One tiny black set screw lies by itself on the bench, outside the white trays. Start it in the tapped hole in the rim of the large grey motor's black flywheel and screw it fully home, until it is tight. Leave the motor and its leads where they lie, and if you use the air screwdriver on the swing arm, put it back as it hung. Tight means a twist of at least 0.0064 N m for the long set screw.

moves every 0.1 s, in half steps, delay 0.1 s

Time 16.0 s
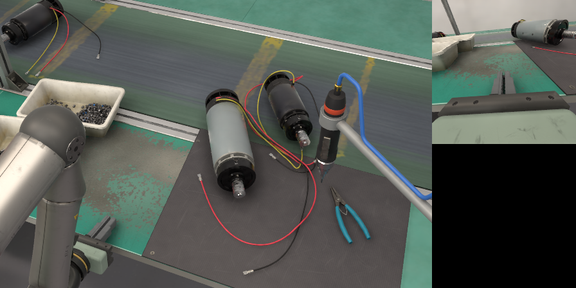C544 R434742438540518590591500459004e429645403

R529456507486518517500
R546452513479528527500
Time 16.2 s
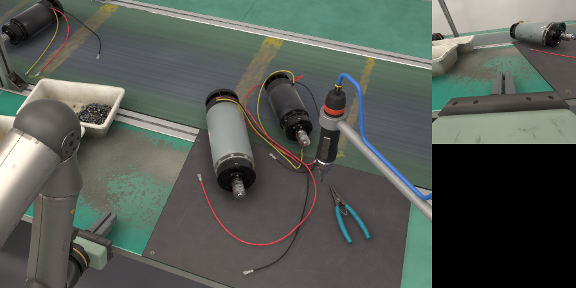C544 R436738438543521588590501456004e429639400

R558452516471536533500
R565454519468540536500
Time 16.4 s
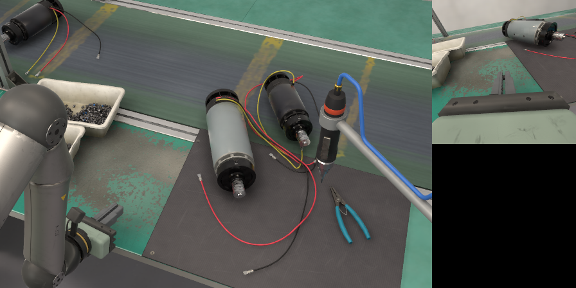C544 R441733440549532581584506447004e426625393

R566456517469542536500
R558462516473538533500
